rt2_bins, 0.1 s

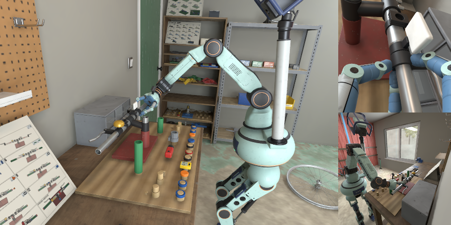R 593 219 1021, 30 84 -45, 91 -39 -11, 21, tips 0 -11 145, 28 18 145, -9 7 144. Base. Camera 266 1244 1410, 16 -93 -34, -98 -18 5

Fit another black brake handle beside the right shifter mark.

0 128 130 128 128 128 128 244 128 128 128 128 128 128 128 128 128 128 128 128
